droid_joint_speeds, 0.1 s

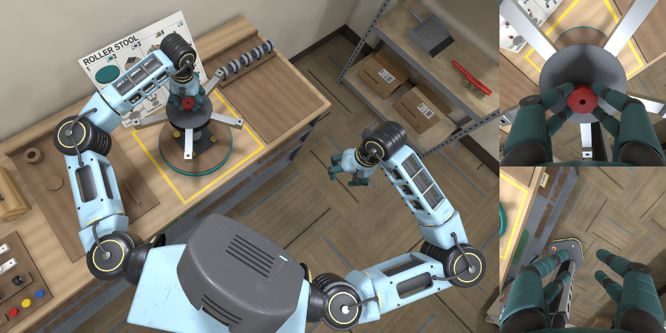R joints 103 67 -80 116 -76 107 -32, 404 -270 1126, 0 -1 -100, -12 -99 1, 36, tips 19 -26 131, 19 26 131, -19 26 131, -19 -26 131. L joints 96 40 -83 77 -88 101 -42, 553 233 1083, 0 1 -100, 17 -98 -1, 23, tips 19 19 130, 19 -20 130, -19 -20 130, -19 20 130. Torso joints 729. Base. Camera 83 10 1861, 36 -1 -93, 19 -98 9

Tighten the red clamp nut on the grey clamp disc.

[0.00, 0.00, 0.00, 0.00, 0.00, 0.00, 0.00, 0.68, 0.000, 0.000, 0.000, 0.000, 0.000, 0.000, 0.000, 0.000, 0.000, 0.000, 0.000, 0.000, -0.03, 0.03, 0.05, 0.03, 0.00, 0.03, -2.24, 0.93, 0.000, 0.000, 0.000, 0.000, 0.000, 0.000, 0.000, 0.000, 0.000, 0.000, 0.000, 0.000, 0.000, 0.000, 0.000, 0.00]
